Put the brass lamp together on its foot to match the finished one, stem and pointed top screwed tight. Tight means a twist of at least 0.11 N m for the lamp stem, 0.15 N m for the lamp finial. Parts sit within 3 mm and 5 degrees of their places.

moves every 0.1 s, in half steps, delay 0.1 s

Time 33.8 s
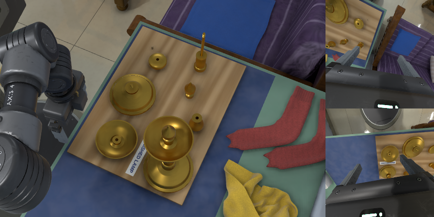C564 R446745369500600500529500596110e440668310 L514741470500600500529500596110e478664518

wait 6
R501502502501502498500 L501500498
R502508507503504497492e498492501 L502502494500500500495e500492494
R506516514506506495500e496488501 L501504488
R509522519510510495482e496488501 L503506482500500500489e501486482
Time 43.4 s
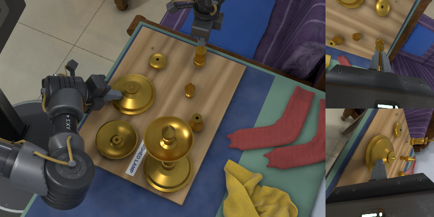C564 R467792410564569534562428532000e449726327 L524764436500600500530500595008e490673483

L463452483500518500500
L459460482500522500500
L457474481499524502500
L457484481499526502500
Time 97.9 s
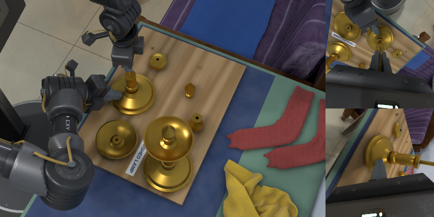C564 R467792410564569534562428532000e449727326 L476762414501600500513500599015e492679470

hold
hold
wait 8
L500502500500492500500
L500502500500470500500
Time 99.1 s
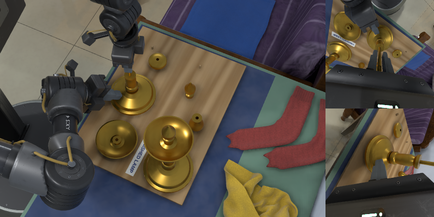C564 R467792410564569534562428532000e449727326 L476762414501600500511500599015e492679470

L502502499500446500500
L502500499500434500500
L502500501500432500500
L500500500500432500500
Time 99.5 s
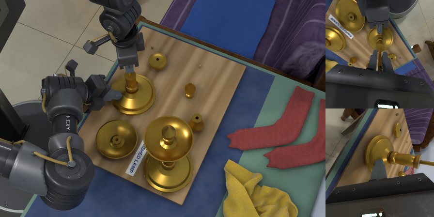C564 R467792410564569534562428532000e449727326 L476762414501600500477500597015e492680469

L500502500500432500500
L500502500500432500500
L502500501500432500500
L502500501500432500500
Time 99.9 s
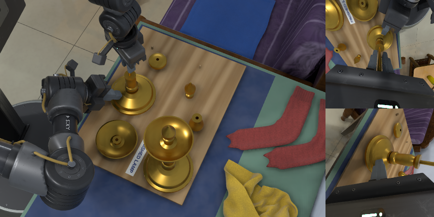C564 R467792410564569534562428532000e449727326 L476762414501600501436500577015e492681469

L502500501500432500500
L502502501500432500500
L502502501500432500500
L500500500500432500500
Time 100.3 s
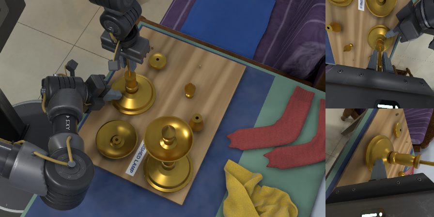C564 R467792410564569534562428532000e449727326 L476762414501600501408500540015e492682469

L500500500500432500500
L500500500500432500500
L502502499500432500500
L502502499500432500500
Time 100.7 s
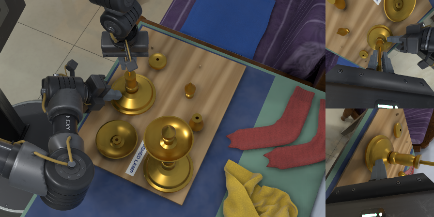C564 R467792410564569534562428532000e449727326 L475762414500600502400500494015e492683469

L502502499500432500500
L500500500500432500500
L500500500500432500500
L502500501500432500500
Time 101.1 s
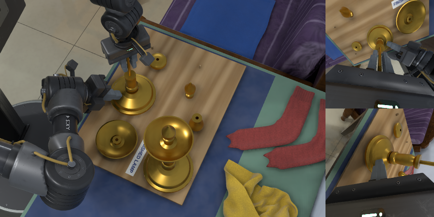C564 R467792410564569534562428532000e449727326 L475762414499600501416500445015e493683469

L502500501500432500500
L502500501500432500500
L500502500500432500500
L501502498502432501500
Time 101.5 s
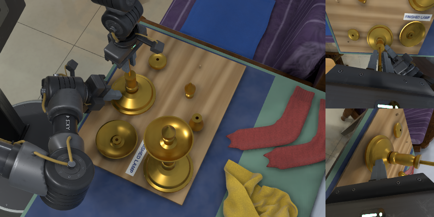C564 R467792410564569534562428532000e449727326 L475762414499600501450500414015e493683470

L502500499502432501500
L502500499500440500500
L502500501500462500500
hold
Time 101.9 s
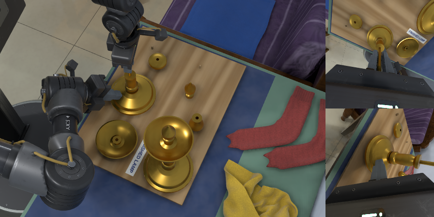C564 R467792410564569534562428532000e449727326 L476762413498600501486501401015e493683470

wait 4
L500502500
hold
hold
hold
L502500501500500500485
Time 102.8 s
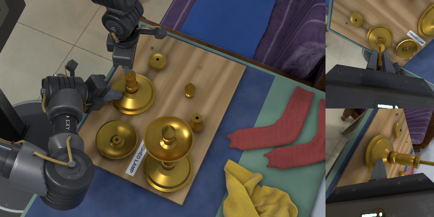C564 R467792410564569534562428532000e449727326 L475762413498600501487501401015e493683470

hold
hold
hold
hold
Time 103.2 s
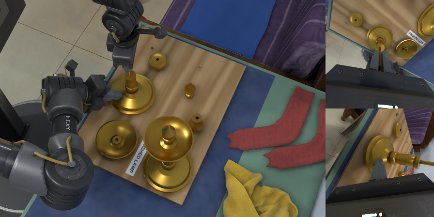C564 R467792410564569534562428532000e449727326 L475762413498600500487500401008e493684470

L502500501500500500500
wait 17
L502500501500510500500
L502500501500540500500
L502500501500568500500
L502500501500584500500
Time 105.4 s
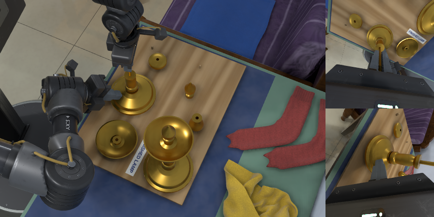C564 R467792410564569534562428532000e449727326 L475762413498600501471500404008e493683470

L502500501500588500500
L502500501500588500500
L502500501499588502500
L502500501499588502500
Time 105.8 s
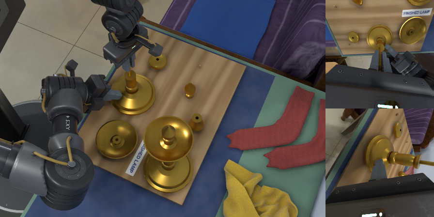C564 R467792410564569534562428532000e449727326 L475762414499600501428500431008e492682469

L502500501499588502500
L502500501499588502500
L502500499499588502500
L502500499499588502500
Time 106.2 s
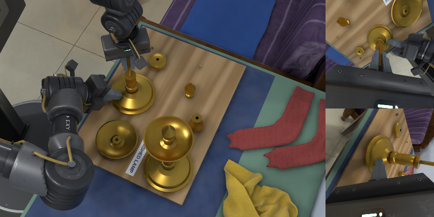C564 R467792410564569534562428532000e449727326 L476762414500600502400500491008e492681469

L502500499499588502500
L500500500499588502500
L500500500499588502500
L500500500501588502500
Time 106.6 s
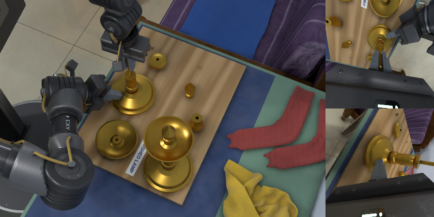C564 R467792410564569534562428532000e449727326 L476762414501600502409500542008e492681469

L500500500501588502500
L500500500501588502500
L500500500501588502500
L500500500501588502500
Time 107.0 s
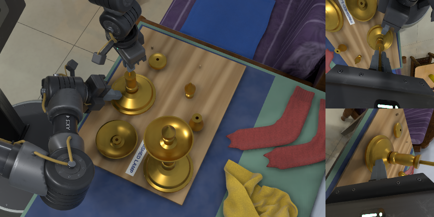C564 R467792410564569534562428532000e449727326 L476762414502600501456500590008e492680469

L500500500501588502500
L500500500501578502500
L500500500502548501500
hold
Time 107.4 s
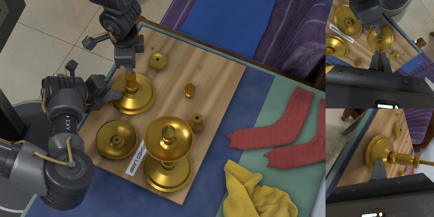C564 R467792410564569534562428532000e449727326 L476762414502600500505500600008e492679469

hold
hold
L502500501502500501515e505520497
L502500501502500501507
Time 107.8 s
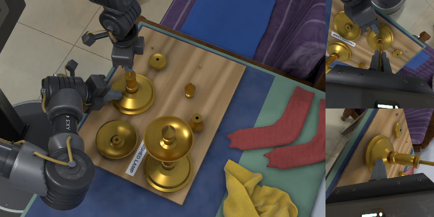C564 R467792410564569534562428532000e449727326 L476762414502600500513500599008e492679469

hold
hold
hold
hold
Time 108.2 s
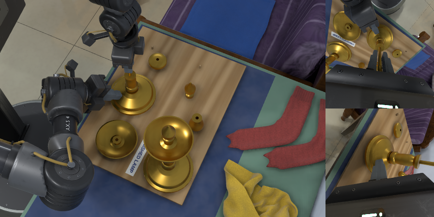C564 R467792410564569534562428532000e449727326 L476762414502600500513499599015e492681469

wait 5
L500502500499500502485
hold
hold
L502500501
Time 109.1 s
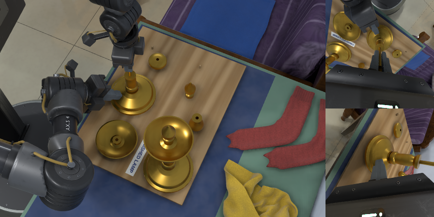C564 R467792410564569534562428532000e449727326 L476762414501600500513500599008e492682470

hold
hold
hold
hold
L502500501500500500500
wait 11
L502500501500500500514
L502500501500500500507
hold
hold
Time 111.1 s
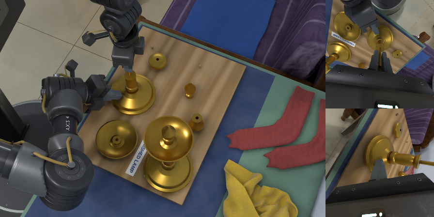C564 R467792410564569534562428532000e449727326 L476762414501600500513500599017e492682470

hold
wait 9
L500502500500492500500
L500502500500470500500
L502500499500446500500
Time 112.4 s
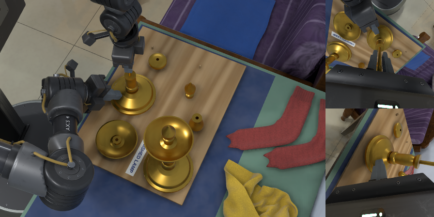C564 R467792410564569534562428532000e449727326 L476762414501600500511500599015e492682470

L502500499498434499500
L502500499498432499500
L500502500498432499500
L500500500500432500500
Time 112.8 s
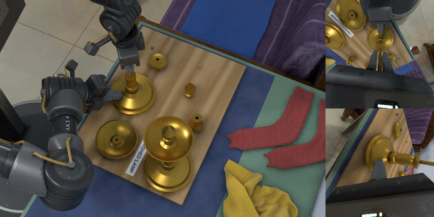C564 R467792410564569534562428532000e449727326 L476762414502600500472501596015e493683470

L500502500500432500500
L502500501500432500500
L502500501498432499500
L502500501498432499500
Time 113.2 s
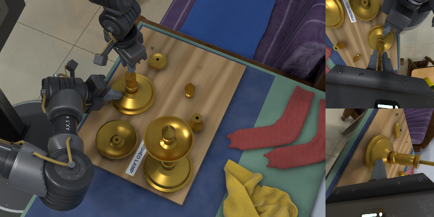C564 R467792410564569534562428532000e449727326 L476762414502600500428501569015e493683469

L502502499498432499500
L502502499500430500500
L502500501500432500500
L502500501500432500500
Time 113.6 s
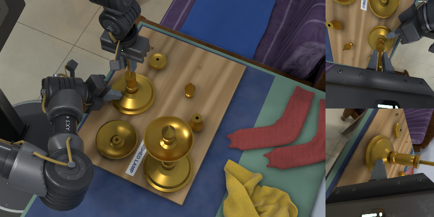C564 R467792410564569534562428532000e449727326 L476762413502600500406502534015e493683469

L502500501498432499500
L502500501498432499500
L500500500498432499500
L500502500500432500500
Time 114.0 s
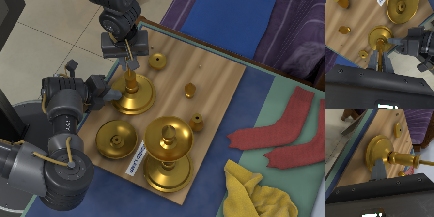C564 R467792410564569534562428532000e449727326 L476762414502600500401502483015e493683469

L500502500500432500500
L502500501500432500500
L502500499498432499500
L502500499498432499500
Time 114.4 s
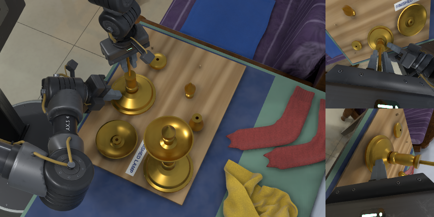C564 R467792410564569534562428532000e449727326 L476762414502600501420502440015e493682469

L502502501500432500500
L502502501500432500500
L501500498500432500500
L501500498498432499500
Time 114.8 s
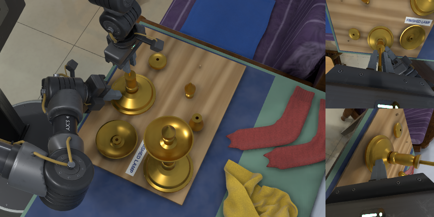C564 R467792410564569534562428532000e449727326 L476762414502600501455502411015e492683469

L500500500500440500500
L499502502500462500500
hold
hold
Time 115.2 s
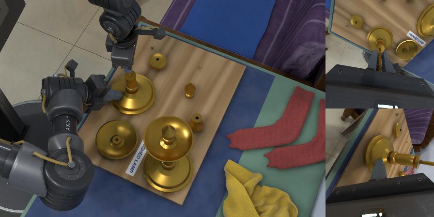C564 R467792410564569534562428532000e449727326 L476762413502600502487502401015e492682468

L502500499
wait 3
L502500501500500500485
hold
hold
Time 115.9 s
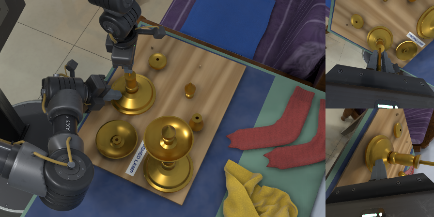C564 R467792410564569534562428532000e449727326 L476762413502600502487502401015e492682468

hold
L502502501
hold
L502502501502500501500
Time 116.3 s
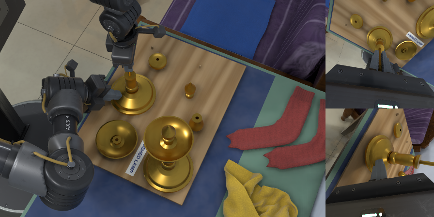C564 R467792410564569534562428532000e449727326 L476762413502600500487500401008e493683469

hold
L502502501500500500500
hold
hold
hold
hold
hold
hold
L501500498
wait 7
L502500499498504499500
L502500499500516500500
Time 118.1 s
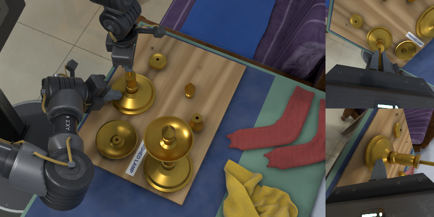C564 R467792410564569534562428532000e449727326 L476762413501600500487500401008e493683470

L501500498500528500500
L500500500500534500500
L502500501500534500500
L502500501500534500500
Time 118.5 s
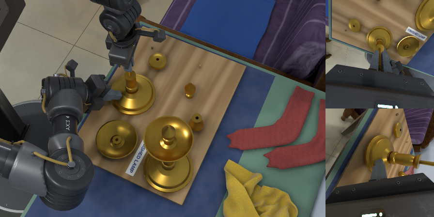C564 R467792410564569534562428532000e449727326 L476762413501600500467500406008e493682470

L500500500500534500500
L500500500500534500500
L500500500500534500500
L502500501502534501500
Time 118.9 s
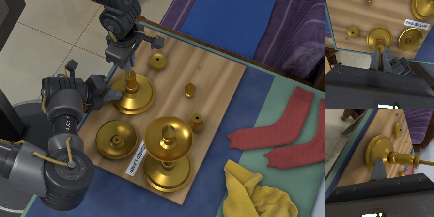C564 R467792410564569534562428532000e449727326 L476762413501600499446500416008e493682470

L502500501502534501500
L502500501502534501500
L502500501502534501500
L502500501502534501500
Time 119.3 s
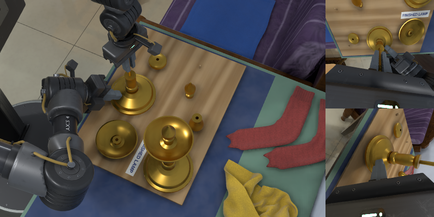C564 R467792410564569534562428532000e449727326 L476762413501600499428500430008e493682470

L502500501502534501500
L502500501502534501500
L502500501502534501500
L502500501502534501500
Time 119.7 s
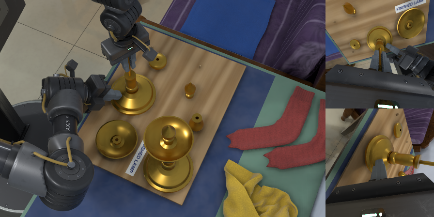C564 R467792410564569534562428532000e449727326 L476762413501600499416500446008e493682470

L502500501502530501500
L502500501502518501500
hold
hold
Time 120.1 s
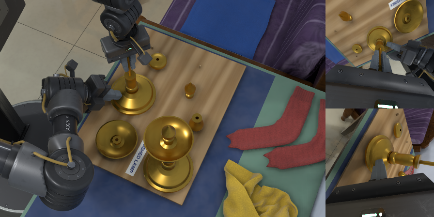C564 R467792410564569534562428532000e449727326 L476762413501600499408500461008e493682471

L502500501502502501500
L502500501504522501500
L502502501504548501500
L502502501504568501500
L500502500504574501500
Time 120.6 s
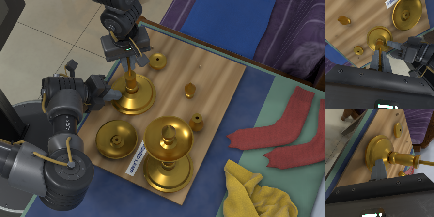C564 R467792410564569534562428532000e449727326 L476762413500600499403500475008e492682470

L500502500504574501500
L500502500504574501500
L502502501504576501500
L502502501504576499500
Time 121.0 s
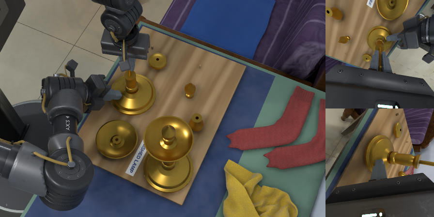C564 R467792410564569534562428532000e449727326 L476762413500600500403500525008e492681470

L502500501504576499500
L502500501504576501500
L502500501502576501500
L500500500504574501500
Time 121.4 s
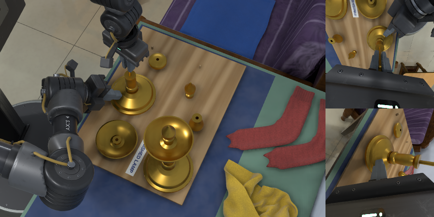C564 R467792410564569534562428532000e449727326 L476762414500600500433500574008e492680470

L502500501504574501500
L502500501504574499500
L502500501504576499500
L502500501504556499500
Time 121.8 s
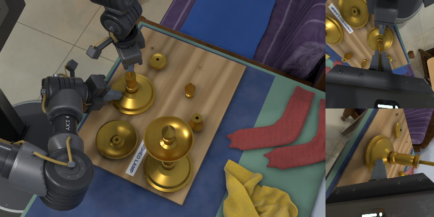C564 R467792410564569534562428532000e449727326 L476762414501600500477500597008e492679469

L502500501504528499500
hold
hold
L502500501500500500515
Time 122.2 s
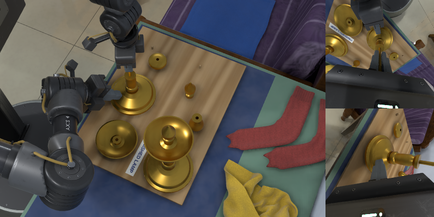C564 R467792410564569534562428532000e449727326 L476762414501600500496500600008e492679469

L502500501500500500507
hold
hold
hold
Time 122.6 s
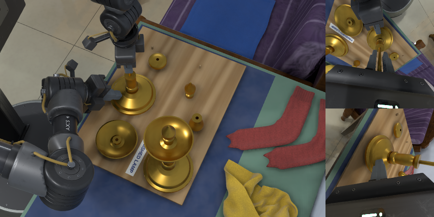C564 R467792410564569534562428532000e449727326 L476762414501600500496500600015e492679470

hold
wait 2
L501502498
hold
hold
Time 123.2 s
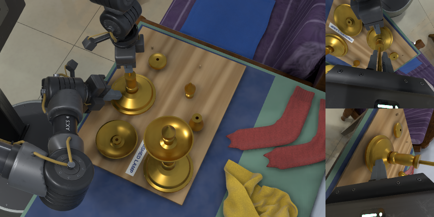C564 R467792410564569534562428532000e449727326 L476762414501600500496500600015e492679469

L502500501
hold
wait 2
L502500501500492500500
L502500501500470500500
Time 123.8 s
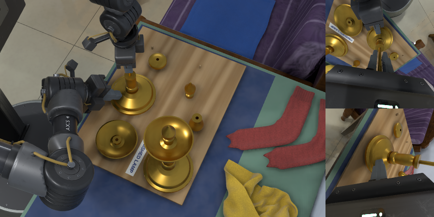C564 R467792410564569534562428532000e449727326 L476762414501600500495500600015e492679469

L502502501500446500500
L501502498498434499500
L501502498498432499500
L502500501500432500500
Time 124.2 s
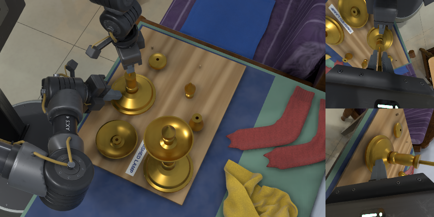C564 R467792410564569534562428532000e449727326 L476762413501600500461501592015e492680469

L502500501500432500500
L502500501500432500500
L500502500498432499500
L500502500498432499500
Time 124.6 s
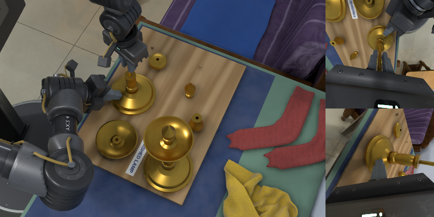C564 R467792410564569534562428532000e449727326 L476762414501600500420501560015e492681469

L502500501498432499500
L502500499500432500500
L502500499500432500500
L502502501500432500500
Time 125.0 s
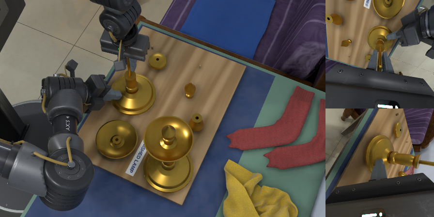C564 R467792410564569534562428532000e449727326 L476762413501600500402501518015e493683469

L502502501498432499500
L502502501498432499500
L502500501498432499500
L502500501500432500500
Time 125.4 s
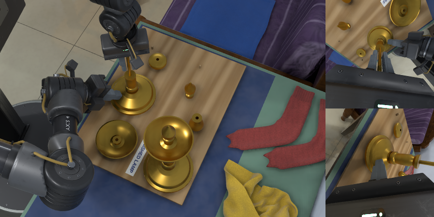C564 R467792410564569534562428532000e449727326 L476762414502600500403501478015e493683470

L502500501500432500500
L502500499500432500500
L502500499500432500500
L500500500500432500500
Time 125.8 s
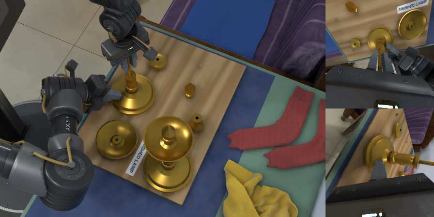C564 R467792410564569534562428532000e449727326 L476762413502600500427501432015e493683469

L500502500498432499500
L500502500498430499500
L502502501500432500500
L502500501500432500500
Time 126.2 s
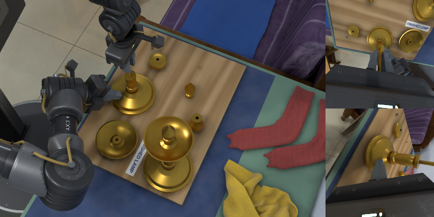C564 R467792410564569534562428532000e449727326 L476762413502600500460501408015e493683469

L502500499500432500500
L501500498500440500500
L500500500500464500500
hold
